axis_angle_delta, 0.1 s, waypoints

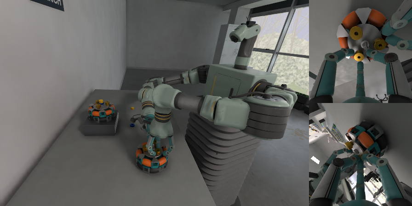R 514 20 92, 18 83 -52, -90 -7 -43, 5, tips 0 -10 146, 10 6 147, -9 5 147. L 517 106 88, 0 0 -100, -32 -95 0, 34, tips 0 25 146, 22 -13 147, -21 -13 146. Base. Camera 756 522 513, -40 -82 -41, -91 41 7

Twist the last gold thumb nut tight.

right position: 0.0 0.0 -0.3; rotation: -0.29 0.94 0.18 0.6; gripper: 1.0; thumb: 0.0 0.0 0.0; index: 0.8 0.2 0.3; middle: 0.0 0.0 0.0
left position: 0.1 0.0 0.0; rotation: -0.31 0.21 -0.93 0.6; gripper: 2.4; thumb: 0.0 -0.5 0.0; index: -0.5 0.3 0.0; middle: 0.4 0.2 0.0
base: 0.0 0.0 0.0
